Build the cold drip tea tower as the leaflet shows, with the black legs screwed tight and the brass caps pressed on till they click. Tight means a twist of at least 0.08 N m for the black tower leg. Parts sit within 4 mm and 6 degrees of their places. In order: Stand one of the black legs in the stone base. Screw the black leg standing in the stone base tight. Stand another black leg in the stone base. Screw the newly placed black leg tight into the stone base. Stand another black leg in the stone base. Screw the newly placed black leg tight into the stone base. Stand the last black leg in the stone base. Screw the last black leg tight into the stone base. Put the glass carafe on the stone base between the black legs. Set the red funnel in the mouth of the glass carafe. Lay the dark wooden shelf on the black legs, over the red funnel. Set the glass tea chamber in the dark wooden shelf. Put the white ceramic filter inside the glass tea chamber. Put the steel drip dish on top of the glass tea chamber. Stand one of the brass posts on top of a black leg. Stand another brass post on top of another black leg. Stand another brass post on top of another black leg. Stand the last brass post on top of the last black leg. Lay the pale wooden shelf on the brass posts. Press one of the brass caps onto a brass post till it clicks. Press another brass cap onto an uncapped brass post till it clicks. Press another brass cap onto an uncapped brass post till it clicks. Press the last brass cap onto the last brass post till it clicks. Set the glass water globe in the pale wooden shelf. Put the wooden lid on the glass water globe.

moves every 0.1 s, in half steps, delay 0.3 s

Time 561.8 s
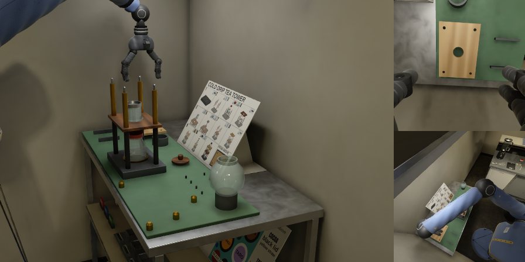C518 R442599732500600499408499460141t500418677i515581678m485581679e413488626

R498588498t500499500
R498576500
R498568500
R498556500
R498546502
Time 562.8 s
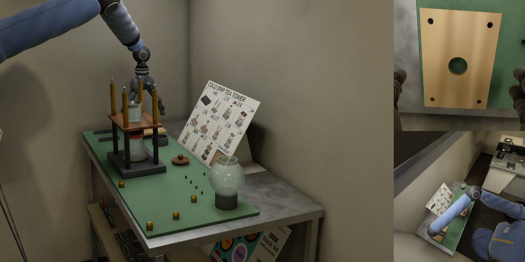C518 R442638732500600500408500460152t500410677i515589678m485589678e423509630

Re504512503
hold
hold
hold
hold
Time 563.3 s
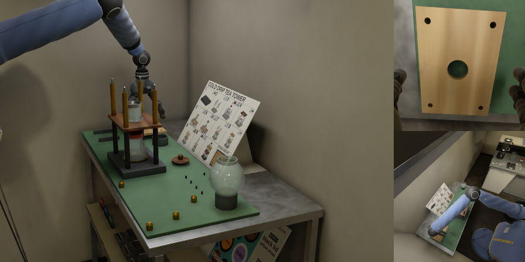C518 R442641731500600500408500460152t500410677i515589678m485589678e424512630

hold
R498498498
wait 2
R498498500
hold
R498500500
R500504500
R500508498
R500510498
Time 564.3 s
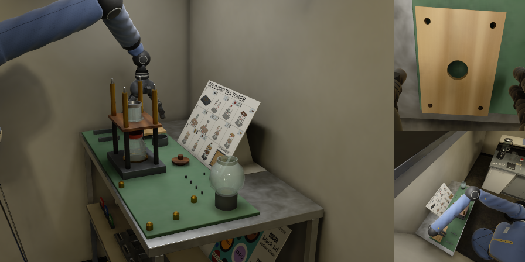C518 R442641731500600500408500460152t500410677i515589678m485589678e424512630

R500510498
R500508500
R500508500
R500508498
R500508498
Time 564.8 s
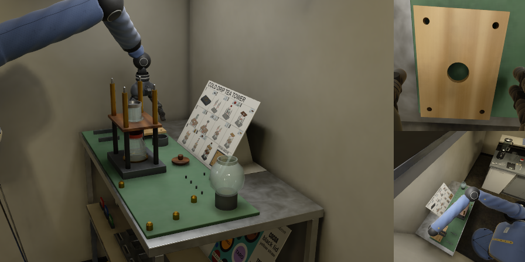C518 R442644731500600500408500460152t500410677i515589678m485589678e425514630

R500508500
R498510500
R498510500e508522503
R498508500e508524501
R498508498e508522501
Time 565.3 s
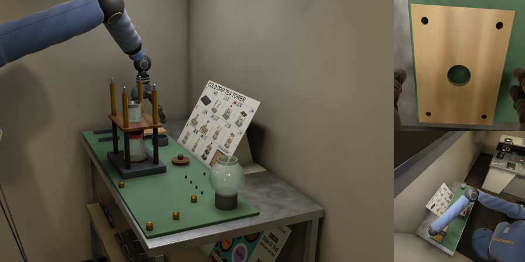C518 R443647731500600500408500460152t500410677i515589678m485589678e425516631

R498508500e508524501
R498506500e508522501
hold
hold
hold
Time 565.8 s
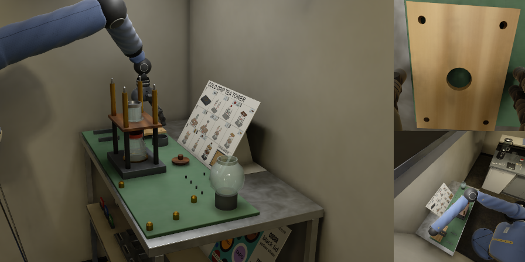C518 R443650731500600500408500460152t500410677i515589678m485589678e428521630

Rt500505500i500495500m500495500
hold
R498498500i500495500m500495500
Rt500503500i500495500m500496500
Rt500503500i500495500m500495500
Rt500503500i500495500m500496500
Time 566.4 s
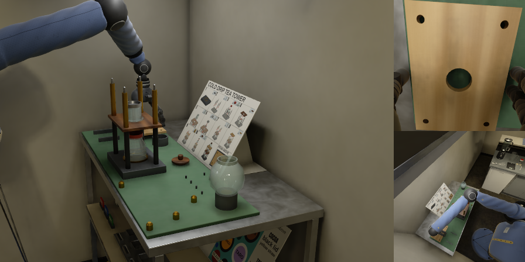C518 R443650731500600500408500460146t500415677i515583678m485583678e428521630

Rt500503500i500495500m500496500
Rt500503500i500501500m500501500
Rt500501500i500498500m500499500
Rt500509503i500492502m500492502
Rt500517504i500484503m500485503
Rt500521504i500482503m500483503
Rt500522503i500482502m500483502
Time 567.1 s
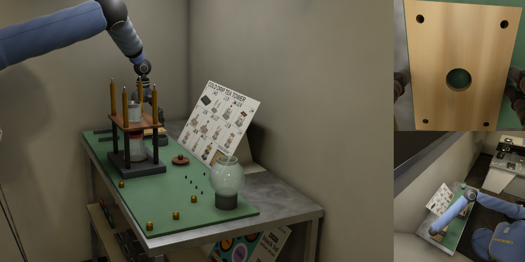C518 R443650731500600500408500460137t500419677i515578678m485578678e428521630

R498498500500500502500i500482502
hold
hold
R498492500
R498486500
R498476500
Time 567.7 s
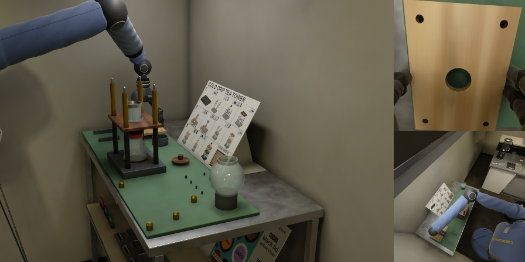C518 R443650731499600500408500460134t500420677i515576678m485576679e428521630

R498468498
R498460500
R498454500
R500444500
R500438500
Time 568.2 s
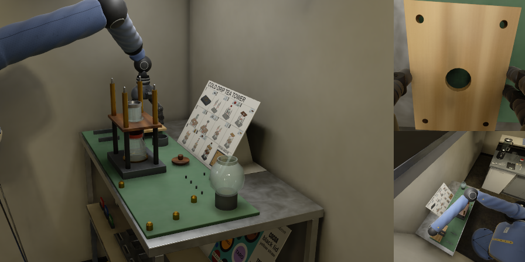C518 R443645731499600500408499460134t500420677i515576678m485576679e427517629

R498430500
R498424500
R498420500
R500418502
R500418500e473454501
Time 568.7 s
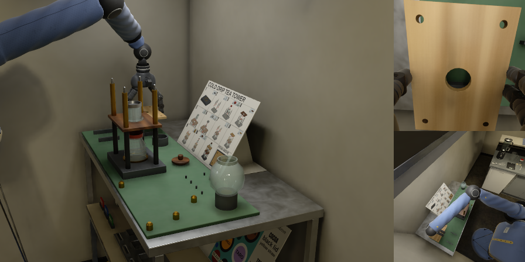C518 R443630731499600500408499460134t500419677i515576678m485576679e424507627

R498418500500498500500e473454501
R496416499
R498416500
R498418498
R496420497
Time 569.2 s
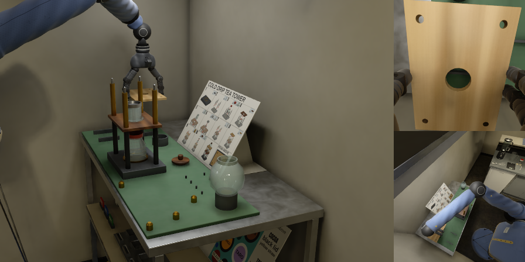C518 R443608731500600500409500459134t500419677i515576678m485576679e418494625

R497418495
R498418489
R498422479e469454490
R498426469e463440481
R498430457e473444469
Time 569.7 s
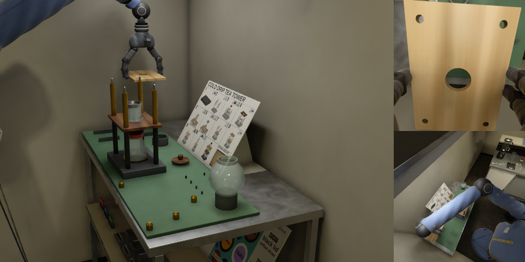C518 R443586731499600501409500459134t500419677i515576678m485576679e411483623

R500438445
R502450435
R503462429
R502472425
R500482423498498502500
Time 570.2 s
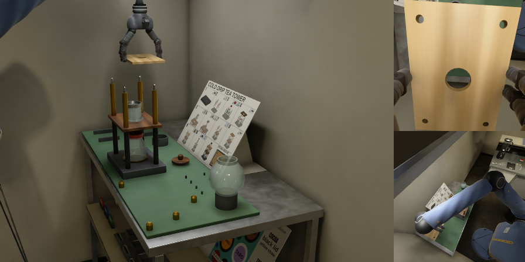C518 R443569720500600501409500459134t500419677i515576678m485576679e407469611

R498488422
R500494423
R502496423e515488428
R500498423e513488429
R498498422e511492429
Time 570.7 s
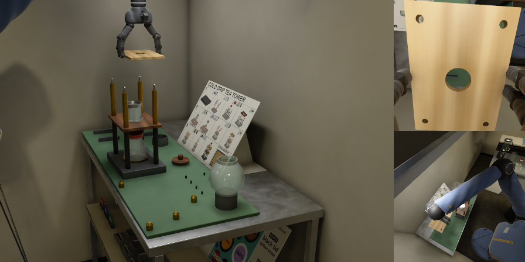C518 R444564699500600500409500458134t500419677i515576678m485576679e412463590

R498496420
R498496422
R498496422
R498496422
R500496425e501496429
